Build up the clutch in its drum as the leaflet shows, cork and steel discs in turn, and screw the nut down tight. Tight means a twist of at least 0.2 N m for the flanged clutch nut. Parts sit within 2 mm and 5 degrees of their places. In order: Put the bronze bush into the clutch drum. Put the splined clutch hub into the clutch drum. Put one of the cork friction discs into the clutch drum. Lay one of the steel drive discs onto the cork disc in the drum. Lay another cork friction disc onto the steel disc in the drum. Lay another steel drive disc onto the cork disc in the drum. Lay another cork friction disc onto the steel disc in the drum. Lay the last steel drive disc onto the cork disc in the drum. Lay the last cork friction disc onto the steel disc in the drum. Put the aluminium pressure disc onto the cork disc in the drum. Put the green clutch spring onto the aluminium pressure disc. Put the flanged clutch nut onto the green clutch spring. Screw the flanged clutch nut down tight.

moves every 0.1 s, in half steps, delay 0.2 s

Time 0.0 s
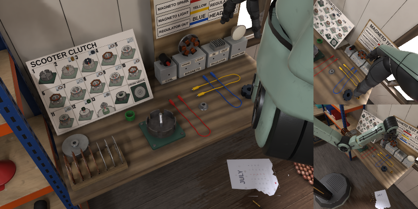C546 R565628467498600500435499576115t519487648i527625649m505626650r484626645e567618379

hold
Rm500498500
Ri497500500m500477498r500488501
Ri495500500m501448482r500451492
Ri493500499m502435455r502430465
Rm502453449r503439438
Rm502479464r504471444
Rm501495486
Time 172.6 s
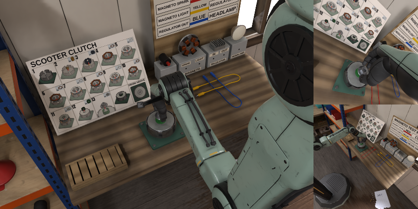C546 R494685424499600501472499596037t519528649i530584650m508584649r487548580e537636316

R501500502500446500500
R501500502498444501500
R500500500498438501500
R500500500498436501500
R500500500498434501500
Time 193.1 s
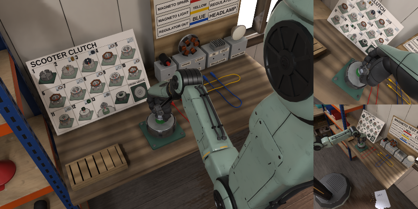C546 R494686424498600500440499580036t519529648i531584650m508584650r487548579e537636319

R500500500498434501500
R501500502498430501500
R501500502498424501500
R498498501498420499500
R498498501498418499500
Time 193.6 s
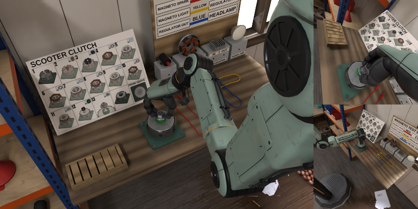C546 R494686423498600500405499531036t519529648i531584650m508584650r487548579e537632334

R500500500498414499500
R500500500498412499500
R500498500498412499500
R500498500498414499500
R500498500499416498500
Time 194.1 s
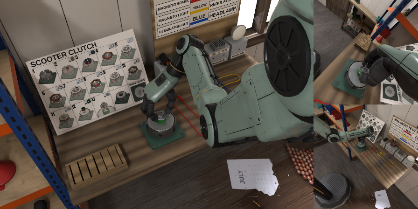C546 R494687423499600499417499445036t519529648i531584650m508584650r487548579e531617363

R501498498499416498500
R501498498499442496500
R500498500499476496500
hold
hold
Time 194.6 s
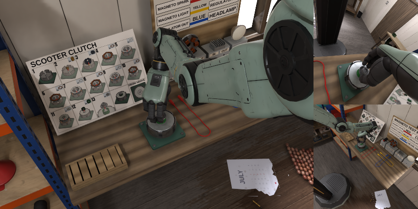C546 R495687423500600499469499405036t519529648i531584650m508584650r487548579e522605375

hold
hold
R498498499
R496498499t500501500i500498500m500498500
R498500499t500504500i500495500m500495500
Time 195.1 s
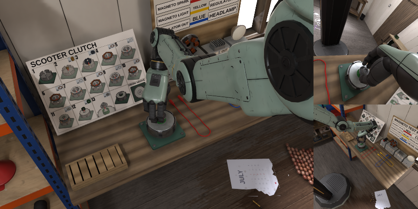C546 R495686423501600498470499405036t519529648i531584650m508584650r487548579e521605376

Ri500495500m500495500
Rt500504500i500495500m500495500
Rt500504500i500495500m500495500
Ri500495500m501500500
R500500500500502500500t500504500i500494500
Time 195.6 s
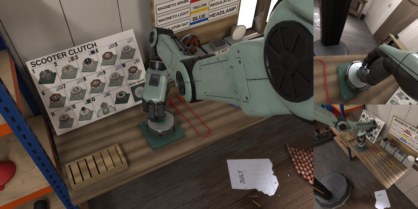C546 R494686423501600498470499405028t519532648i531579650m508579650r487548579e521605375

R500502500500508500500t500499500i500494500
R500502500500520500500i500493499m500500499
R501504502500548500500i499493500
R501504504500574500500t500505499i499496499m499497499
R499504502502586501500t501515497i498493497m499493498r500501498
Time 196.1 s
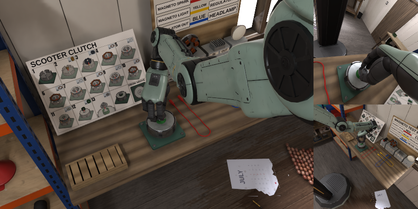C546 R494686423501600498458499409024t519532649i532572651m509579650r487548579e524608373

R499506502502588501500t502523493i497488495m499488496r500500496
R499504502502588501500t502525492i497486495m500487495
R499504504502590499500r500500497
R501504504502588499500r500500497
R501504504502586499500r500500497
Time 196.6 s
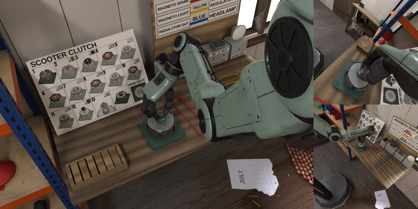C546 R494686423499600497405499469020t519537648i532571651m508579650r487548576e534625352

R501504502502582499500r500500497
R501504502504578499500r500501497
R501502502503572497500
R502502501501566498500t503523492r500501497
R502502501501564498500
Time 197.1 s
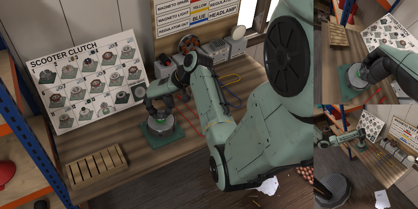C546 R493686423497600499411498545020t519537648i532571651m508580650r487549571e537634329

R502502501501562498500
R502502501499558498500r500502499
R504502501499556498500
R504502501501556498500
R504502499499556498500
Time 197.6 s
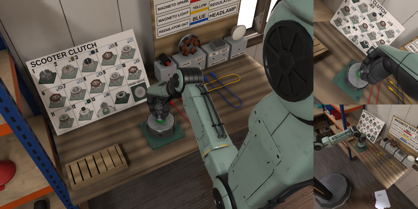C546 R493686424497600500446498584020t519537648i532572651m508580650r487550568e537636319

R504502499499554498500
R504502499499554498500
R504502499498554499500
R503502497497558497500
R503502497497562497500
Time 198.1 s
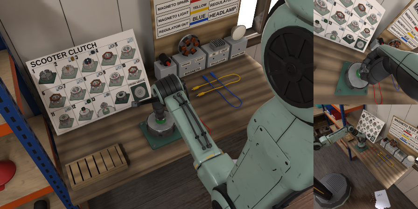C546 R493686424497600502500498600019t520537648i532572651m508580650r487552568e535636316

R503502497498562499500
R503502497498568499500
R503502497496574499500
R501502498496578499500
R501502498496580499500
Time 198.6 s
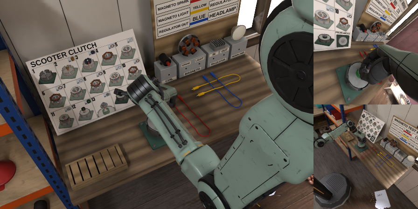C546 R494686424499600504558498581020t521537648i532572651m509580650r487552568e526634325

R501502498496582499500
R501502498496584501500
R501502498496582501500
R501502498496576501500i497486495r500500499
R501502496498548501500t501516495i497492496m499490496r500499502
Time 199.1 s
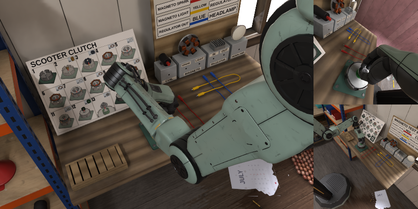C546 R494686425501600503597498524020t521537648i532572651m508580650r487552568e515626341

R499502496498516501500t500503499i499502498m499498498r500497507
Rt499493501i500508499m500504500r500498508
Rt498491501i500511500m500505500r500499507
Rt497491501i499511501r500499506
Ri499505500m500502500
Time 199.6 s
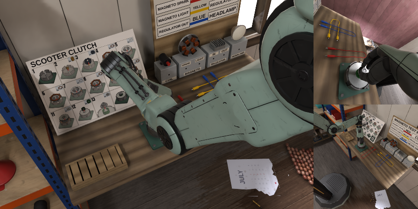C546 R494686424503600502599498486023t522536648i531575649m508579649r487549574e509619352

Rt500499500
hold
R500500500500494500500
R500500500500482500500t500501500
R500500500501458502500
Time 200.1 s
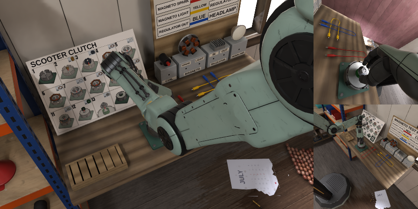C546 R494686424502600501599498488037t519528649i530584650m508584650r487548580e510620351

R500500500501434502500
R501500498500420500500
R499500498502416499500
R500500500502418499500
R500500500502420499500
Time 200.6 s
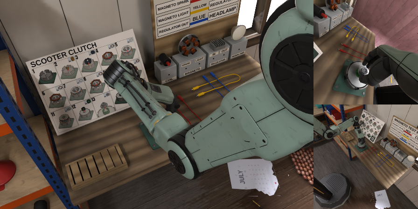C546 R494686424500600501591499541037t519528649i530584650m508584650r487548580e519630335

R500500500502422501500
R500500500501426502500
R500500500501434502500
R500500500502438501500
R500500500502438501500
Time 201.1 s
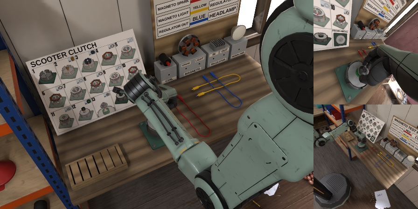C546 R494686424500600501545499589037t519529649i530584650m508584650r487548580e530635322

R500500500501442502500
R500500500501444502500
R501500502501446502500
R500500500501446502500
R500500500501446502500
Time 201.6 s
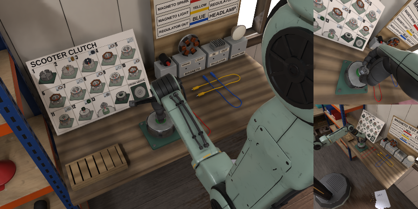C546 R494686424499600501489499599037t519529649i530584650m508584650r487548580e536636316

R501500502501446502500
R501500502501446502500
R501500502498444501500
R502500499498440501500
R501500502498438501500
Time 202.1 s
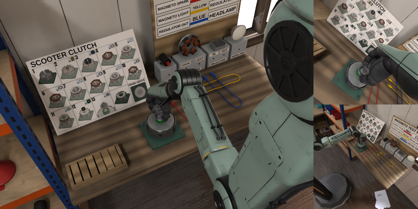C546 R494686424498600500436498577037t519529649i530584650m508584650r487548580e537635321

R501500502498434501500
R501500502498428501500
R501500502498424501500
R501500502498420501500
R502500499498414499500
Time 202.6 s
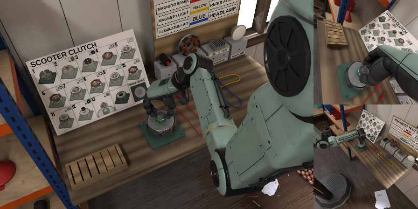C546 R494686423498600499405499530037t519529649i530584650m508584650r487548580e537632334

R499498498498412499500
R498498501498412499500
R500498500499414498500
R500498500499414498500
R500498500498416499500
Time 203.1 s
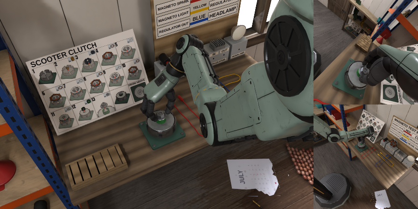C546 R494687423499600499413499451037t519529649i530584650m508584650r487548580e532620359

R499496498497444497500
R499498498499480496500
hold
hold
R499498498500500500500
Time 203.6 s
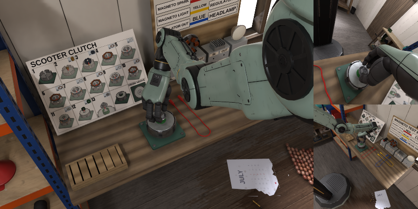C546 R494687423501600498454499411037t519529649i530584650m508584650r487548580e524608373

R498502499t500503500i500499500m500499500
R498502499t500506500i500496500m500495500
hold
Rt500500499i500496500m500495500
Ri500496500m500495500
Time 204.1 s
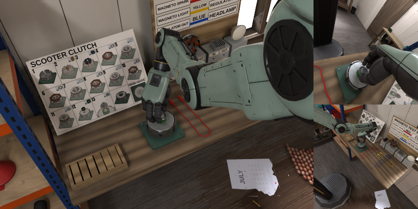C546 R494687423501600498454499411033t520530649i530583650m508583650r487548580e524608373

Ri500496500m501500500
Ri500496500m500501500
R500502500500508500500t500499500i500496500
R500502500500520500500i500495500
R501502502502546499500i500495500
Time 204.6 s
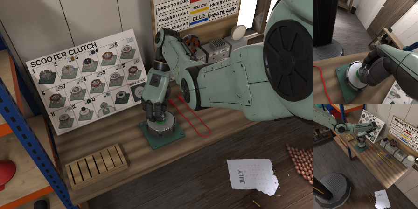C546 R494687423501600498452499412029t519530648i531576650m508579650r487548580e524609372

R501502502502572499500i500494500
R500504500501584502500i500494500
R498504501501588502500t501506500i499497499m500496499r500500499
R498504501502590499500t501516497i498493497m500492497r500500497
R501504502502588499500t502524493i497489495m500488495r500500496
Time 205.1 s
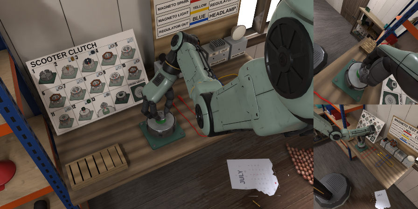C546 R494686423500600498409499459026t519530648i532571651m508579650r487548580e533622357

R502504501502586501500t502521493
R502502501502582501500r500500496
R502502501502576499500
R502502501501572498500r500500497
R502502501501568498500r500501497
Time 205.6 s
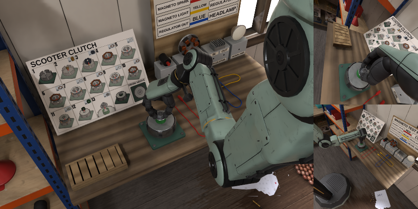C546 R493686423498600498405499530020t519536647i531572650m508579650r487548574e537631337

R502502499501564498500
R502502499501560498500r500501497
R502502499501558498500
R502502499499556498500r500501498
R504502499499554498500
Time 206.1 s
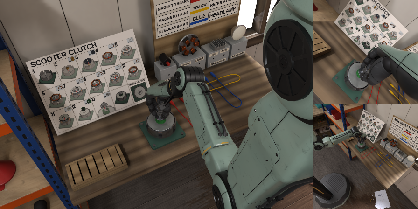C546 R493686424498600500440499580020t519536647i531572650m508579650r487549570e537636321

R503502497499554498500r500502499
R503502497499556498500
R503502497499556498500
R503502497499554496500
R503502497497556497500
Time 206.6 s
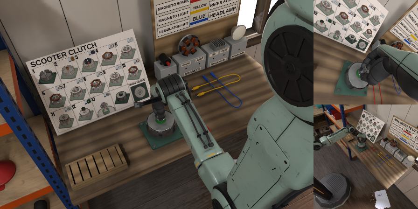C546 R493686424497600502494498600020t520536647i531572650m509579650r487551568e536636315

R503502497498560499500
R503502495498562499500
R501502496498560499500r499500499
R501502496498538499500t501512497i498493497m499492497r500499502
Rt500501500i499504499m499499499r500498507
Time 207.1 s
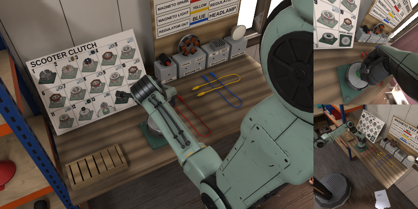C546 R494686425499600503549498587020t520536647i531572650m509579650r487551568e530635322

Rt500493501i500510500m500504500r500499509
Rt499492501i500511500m500505500r500499507
Rt499491501i500510500r500499506
Rt500496501i500504500
Rt500499500
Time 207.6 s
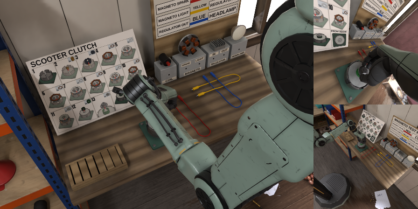C546 R494687424499600502553499585036t519529648i531584650m508584650r487549578e529634323

Ri500499500m500499500
R500498500500492500500
R500500500500482500500i500499500
R502502499500462500500
R501502498498446501500
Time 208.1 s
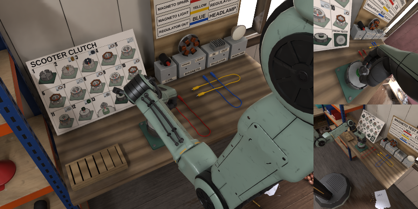C546 R494687424499600502548499588037t519528648i531584650m508583650r487549580e529635322

R502498499500440500500
R500500500502440499500
R500500500501442502500
R500500500501444502500
R500500500501446502500
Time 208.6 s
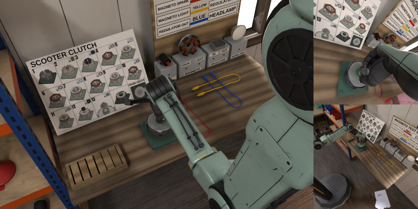C546 R494687424499600501495499600037t519528648i531584650m508583650r487549580e536636316

R500500500501448502500
R500500500500446500500
R500500500500446500500
R500500500499446502500
R500500500498444501500
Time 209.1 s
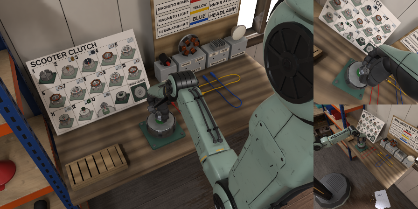C546 R493687423499600500449499586037t519528648i531584650m508583650r487549580e537636317

R502500501500442500500
R501500502500436500500
R500500500498432501500
R500500500498426501500
R500500500498420499500
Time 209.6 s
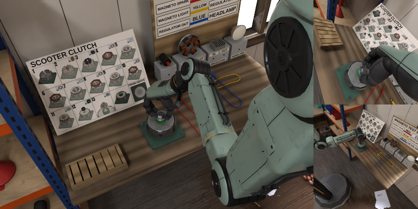C546 R493687423499600500408499538037t519528648i531584650m508583650r487549580e537633331

R502500499498434499500
R502498499498468501500
R500498500498492501500
hold
R499500498
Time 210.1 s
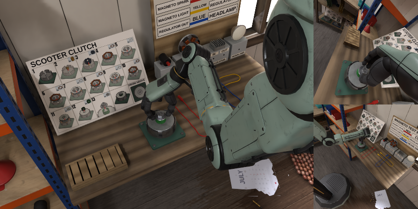C546 R494687423499600499400499494037t519528648i531584650m508583650r487549580e536628345

hold
hold
R500502500
R500502500
hold
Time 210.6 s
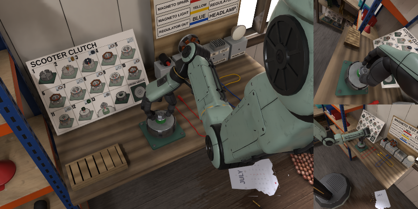C546 R494687423499600499400499494037t519528648i531584650m508583650r487549580e536628345

hold
R501498502
R502498501t500501500i500499500m500498500
Rt500504500i500496500m500495500
Rm500495500
R500500500t500504500i500496500m500499500
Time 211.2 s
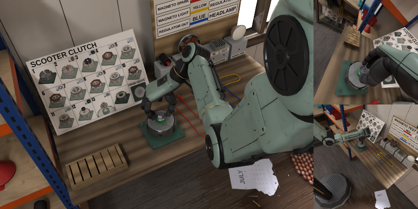C546 R494687423499600499400499494036t519528648i531583650m508582650r487549580e536628345

Rt500504500i500496500m500501499
Rt500499500i500496500
R500500500500502500500t501500500i499500500m500499500
R500500500500508500500t501507498i499497499m500495499r500500498
R502502499500518500500t501507499i499498499r500500497
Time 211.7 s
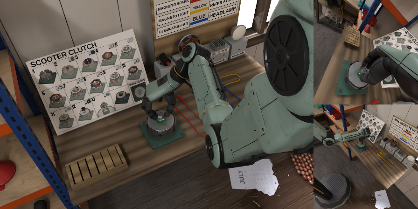C546 R494687423499600499400499494029t519532649i531578650m508582649r487549580e536628345

R502502499500544500500t500505499r500500496
R501502498500568500500t500503500r500500497
R501502498500574500500t500504499i500499500m500495499r500501497
R501504498502570499500t501505499i500498500
R502504499502566499500t501505499m499494498
